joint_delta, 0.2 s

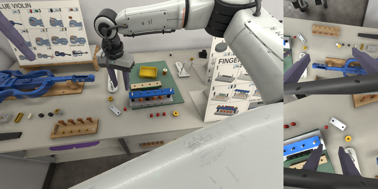R joints 101 20 -102 86 -80 82 -75, 491 -66 127, 1 0 -100, 64 77 1, 48. L joints 112 37 -81 81 -75 115 -131, 483 219 347, 0 0 -100, 0 100 0, 128. Torso joints 400. Base. Head -22 53. Camera 139 -28 511, 56 -22 -80, -37 -93 0

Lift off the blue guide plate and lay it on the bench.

R537588483594517504684500 L501499500499500501500500 T499 B500500500
